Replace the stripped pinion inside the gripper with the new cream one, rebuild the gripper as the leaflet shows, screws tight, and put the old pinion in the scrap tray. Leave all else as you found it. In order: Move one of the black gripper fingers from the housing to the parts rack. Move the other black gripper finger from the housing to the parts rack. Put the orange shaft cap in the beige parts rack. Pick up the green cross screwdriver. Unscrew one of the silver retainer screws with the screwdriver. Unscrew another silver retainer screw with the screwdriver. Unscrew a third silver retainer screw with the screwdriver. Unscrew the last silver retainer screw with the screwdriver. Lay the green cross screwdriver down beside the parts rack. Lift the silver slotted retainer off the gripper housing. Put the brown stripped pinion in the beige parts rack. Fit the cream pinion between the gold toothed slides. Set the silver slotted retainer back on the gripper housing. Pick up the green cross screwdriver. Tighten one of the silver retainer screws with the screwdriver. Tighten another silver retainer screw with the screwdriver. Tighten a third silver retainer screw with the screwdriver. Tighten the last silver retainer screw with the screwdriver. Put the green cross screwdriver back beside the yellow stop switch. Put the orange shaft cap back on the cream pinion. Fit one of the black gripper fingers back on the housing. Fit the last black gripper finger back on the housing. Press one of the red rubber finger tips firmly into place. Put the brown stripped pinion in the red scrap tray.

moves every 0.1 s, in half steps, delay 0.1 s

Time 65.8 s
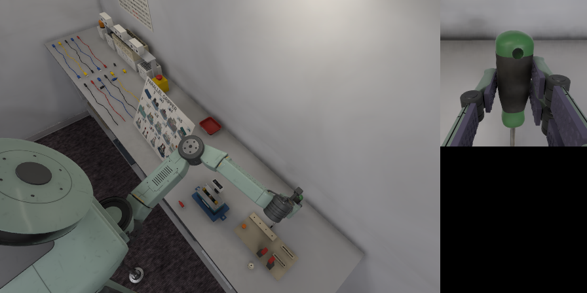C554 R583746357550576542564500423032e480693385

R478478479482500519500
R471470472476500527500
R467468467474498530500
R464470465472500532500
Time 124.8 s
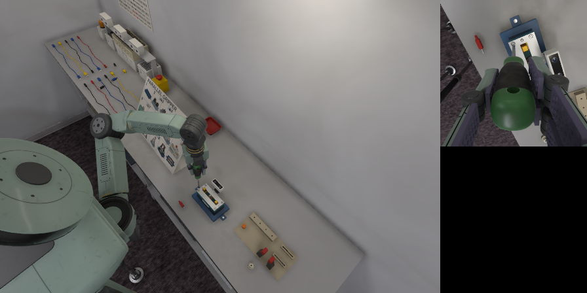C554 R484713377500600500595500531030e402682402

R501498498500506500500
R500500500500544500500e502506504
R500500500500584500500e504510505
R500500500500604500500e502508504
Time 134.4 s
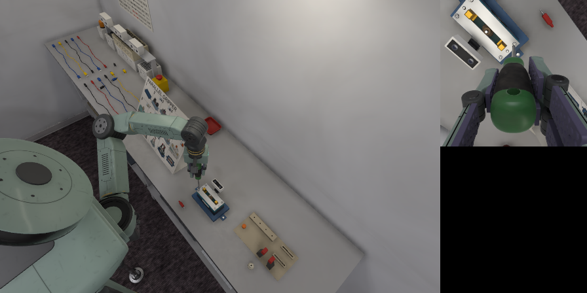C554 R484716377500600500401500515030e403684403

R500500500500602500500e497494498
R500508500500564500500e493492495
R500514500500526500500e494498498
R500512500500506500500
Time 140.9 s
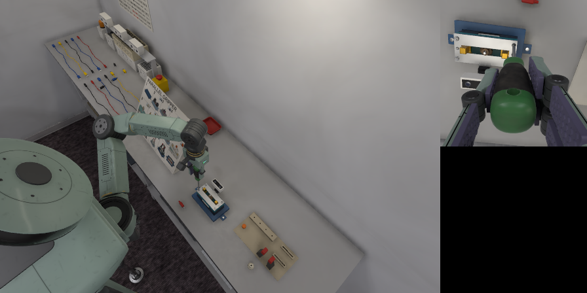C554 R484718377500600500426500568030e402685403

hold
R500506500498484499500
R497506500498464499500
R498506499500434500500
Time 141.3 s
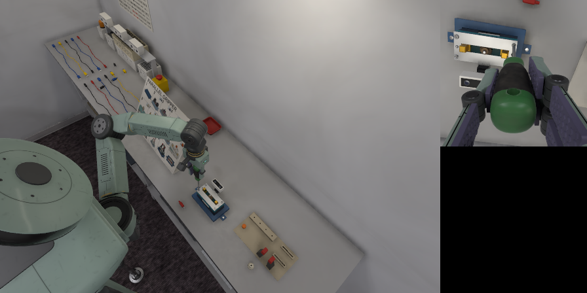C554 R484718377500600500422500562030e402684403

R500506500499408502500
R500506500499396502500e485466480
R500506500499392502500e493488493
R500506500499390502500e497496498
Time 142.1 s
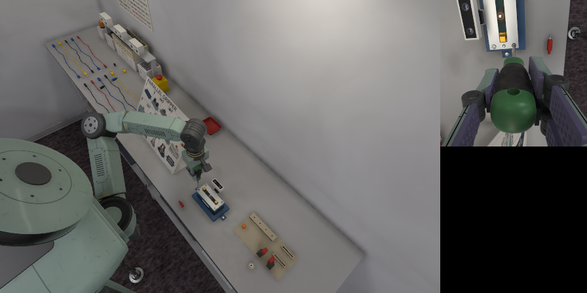C554 R484718377500600500426501433030e398676398

R500506500498392499500e497502500
R500506500498392499500e499508504
R501506498498390499500e501510506
R501506498498392499500e499504502
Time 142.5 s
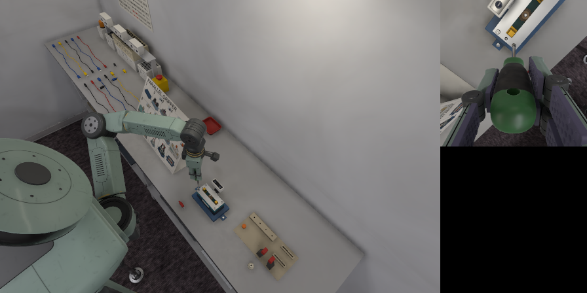C554 R483718377500600500494500400030e398676398

R501506498500392500500e498500499
R500506500498390499500e497500498
R502506501498390499500e497498498
R502506501498392499500e497498498
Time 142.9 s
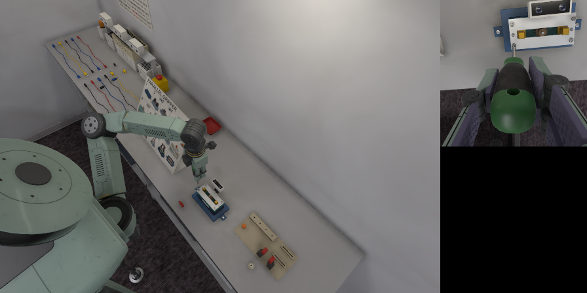C554 R483718377500600500565500424030e398676398

R501506498500390500500e500504503
R501506498500390500500e499508504
R500506500500392500500e497504500
R502506501500392500500e497502500
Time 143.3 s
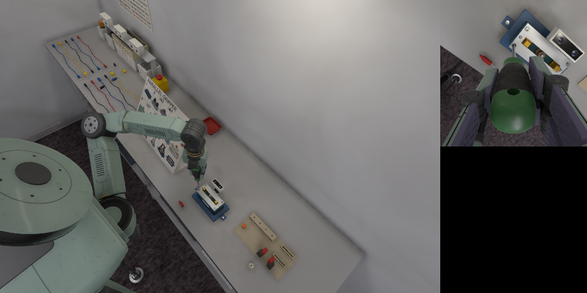C554 R483718377500600500600500492030e398676398

R502506501500392500500e500504503
R500506500500392500500e494486491
R500506500500400500500e488476482
R500498500500432500500e495482487
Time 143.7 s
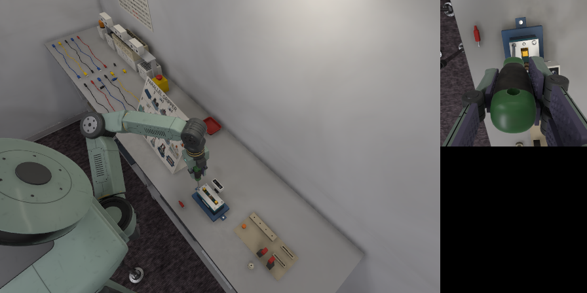C554 R484718377500600500578500562030e397675397

R503492500500478500500
R503490500500538500500
R501494498500584500500
R502500501500604500500
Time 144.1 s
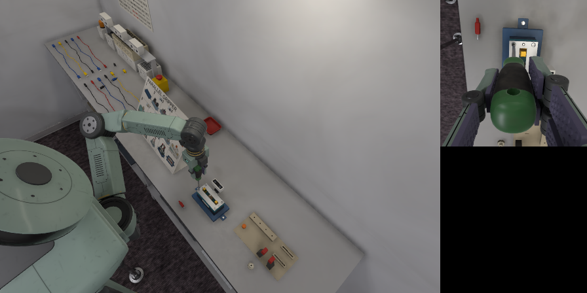C554 R484716376500600500579500562030e398674397

R502502501500608500500
R500500500500610500500e519536521
R500500500500610500500e504508505
R500498500501608498500e497496498
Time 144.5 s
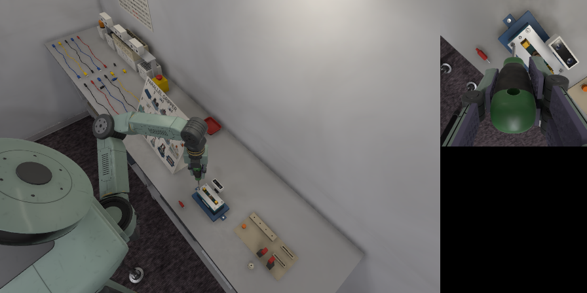C554 R484716377500600499599500488030e403685403

R500500500501610498500e498500499
R500500500500610500500e502502501
R500500500500610500500e498498499
R500498500500608500500e498496499
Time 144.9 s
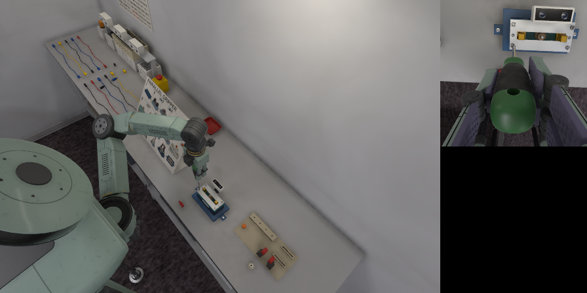C554 R484716377500600499562499421030e403685403

R497500500501612498500e498500499
R500500500500612500500e499502502
R500500500500610500500e498498499
R500498500500608500500e498496499
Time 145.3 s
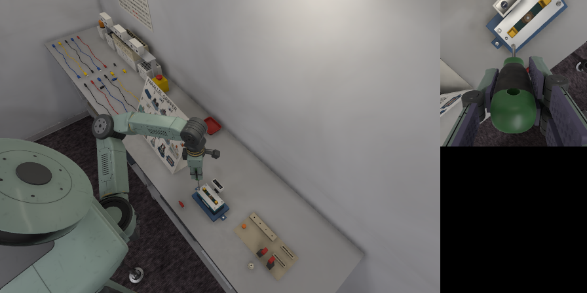C554 R484716377500600500487500401030e402684403

R500500500500610500500e500500500
R500500500500610500500e502502501
R500500500500610500500e498498499
R500498500500610500500e498496499
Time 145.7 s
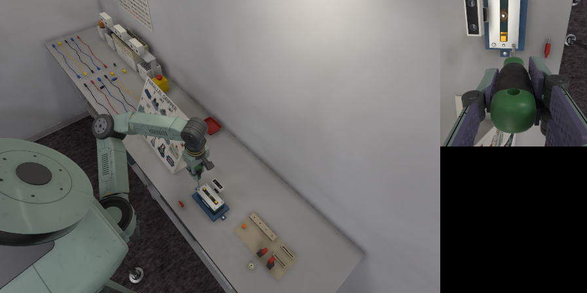C554 R484716377500600500420500440030e402684403

R500500500500610500500e500500500
R500500500500612500500e500504503
R500500500500612500500e498498499
R500500500500612500500e502506504
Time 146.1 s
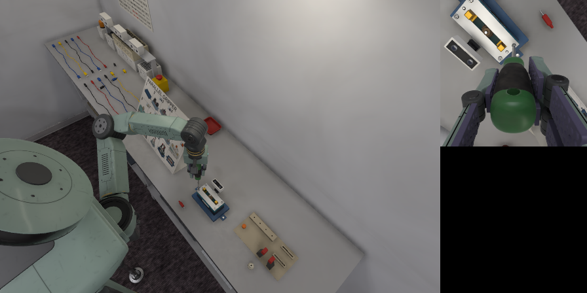C554 R484716377500600500401500514030e402684403

R500502500500604500500e502506504
R500506500500566500500
R500512500e499506502
R500510500e496502499
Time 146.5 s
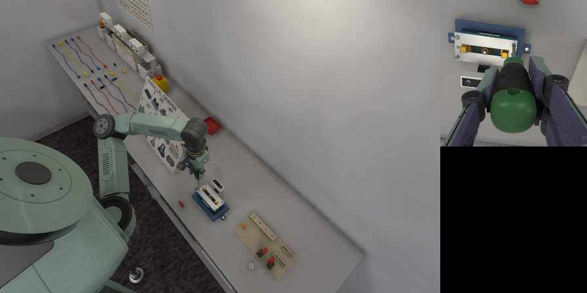C554 R484717377500600500426500567030e403685404

R500506500500500500500
hold
hold
R500506500500484500500
R498506499500464500500
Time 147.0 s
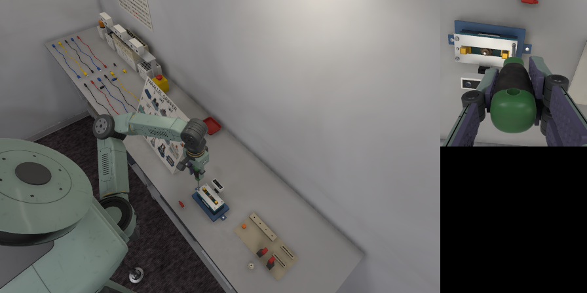C554 R484718377500600500427500568030e403685403

R497506500500434500500
R498506499499408502500
R500506500499394502500e480456473
R500506500499392502500e489476485
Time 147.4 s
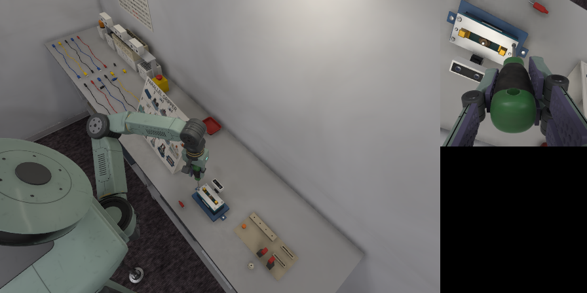C554 R484718377501600500405501531030e399679400

R500506500497390500500e496494495
R500506500497390500500e500504503
R500506500499390502500e502506504
R501506498499390502500e500504503
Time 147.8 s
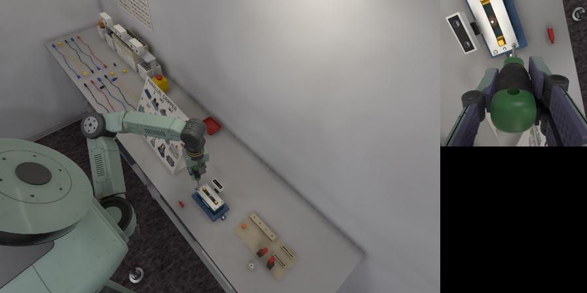C554 R484718377500600500410501457030e398676398

R501506498497392500500e499502502
R500506500498390499500e500506503
R498506499498390499500e499510504
R501506498498390499500e499504502
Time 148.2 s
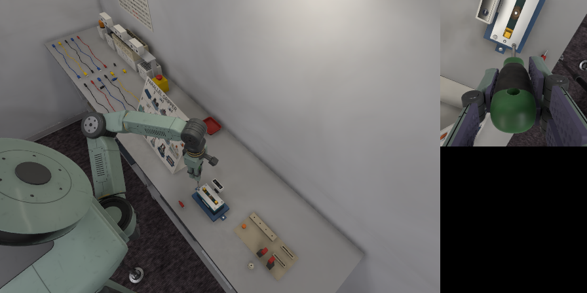C554 R484717377500600500465500406030e398676398

R501506498499392502500e500500500
R501506498498392499500e500506503
R500506500498394499500e499510504
R500506500498392499500e499504502
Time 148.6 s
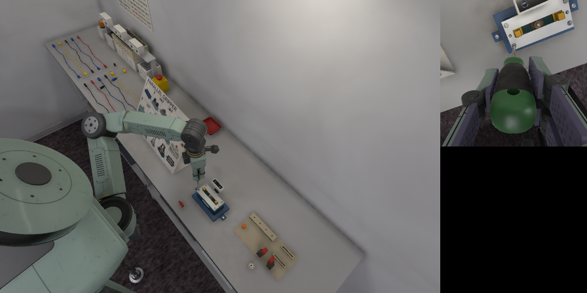C554 R483717377500600500541500409030e398676398

R503506500500392500500e498500499
R501506498500392500500e498498499
R501506498500390500500e497496498
R500506500498392499500e497498498
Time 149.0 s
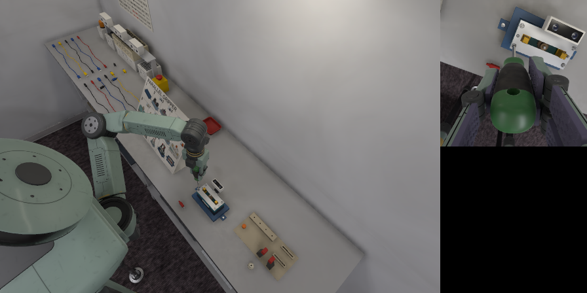C554 R483717377500600500593500463030e398676398

R502506501500390500500e499504502
R502506501500392500500e499508504
R500506500500392500500e496494495
R500504500500400500500
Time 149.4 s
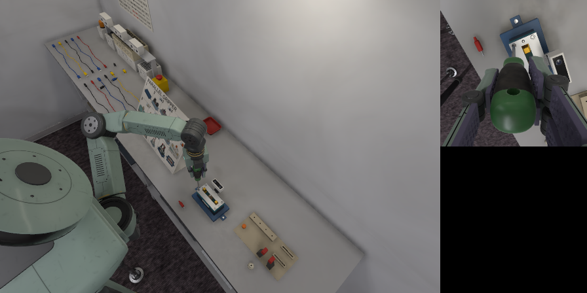C554 R484717377500600500592500539030e398676398

R501498498500432500500
R503492500500480500500
R503490500500538500500e513524519
R502494501500582500500e522552538
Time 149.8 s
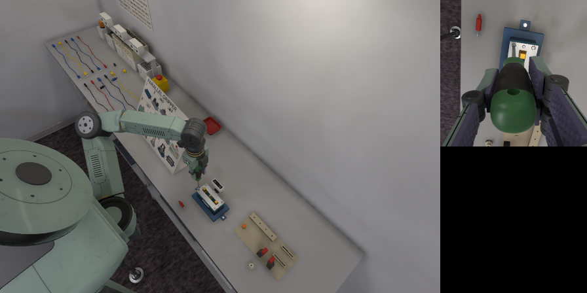C554 R484717377500600500566500575030e396671394

R500500500500604500500e522552535
R500500500500608500500
R500500500500610500500e522542525
R500500500500610500500e514526515
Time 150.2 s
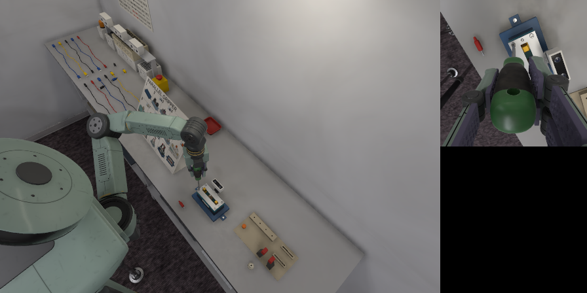C554 R484716377500600500598500518030e401681401

R500500500500610500500e505506503
R500500500501608498500e500496497
R500500500501608498500e498498499
R500500500500610500500e499502502
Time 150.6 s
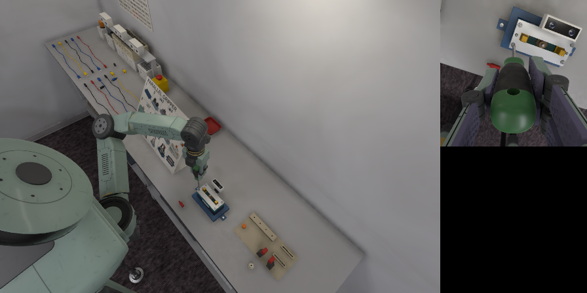C554 R484716377500600500582500443030e402684403

R500500500500610500500e500500500
R500500500500610500500e497496498
R500500500500608500500e500500500
R500498500500612500500e502502501
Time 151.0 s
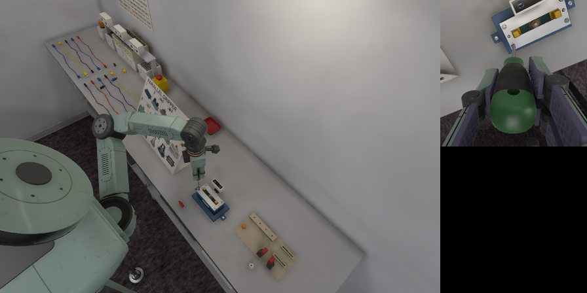C554 R484716377500600500517500402030e402684403

R500500500500612500500e498498499
R500500500500610500500e497496498
R500500500500608500500e500500500
R500498500500612500500e500502503
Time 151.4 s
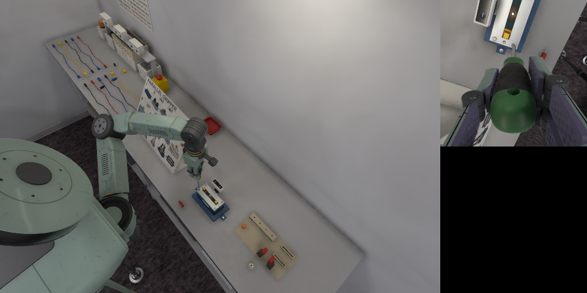C554 R484716377500600500441500419030e402684403

R500500500500610500500e498496499
R500500500500608500500e497496498
R500500500500608500500e500502500
R500498500500612500500e503504502
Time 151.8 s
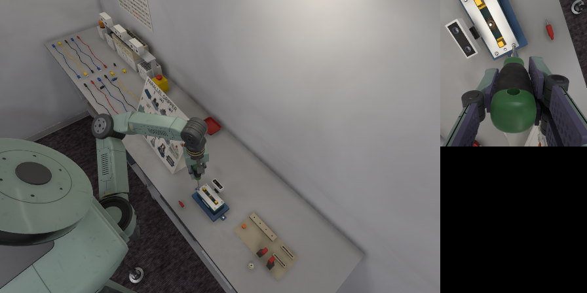C554 R484716377500600500401500485030e402684403

R500500500500612500500e498498499
R500500500500602500500e498498499
R500508500500566500500e497502500
R500512500500526500500e498506503
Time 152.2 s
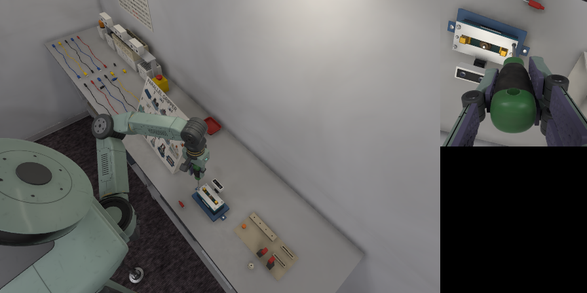C554 R484716377500600500419500559030e402684403

R500510500e499504502
Re499504502
hold
hold
R498506499500484500500
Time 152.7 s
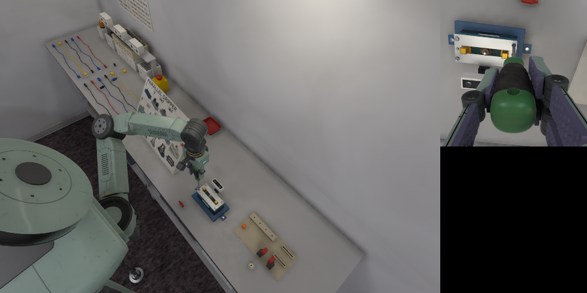C554 R484717377500600500427500568030e402685403

R497506500500464500500
R497506500500434500500
R500506500499408502500e476448468
R500506500499394502500e485462477
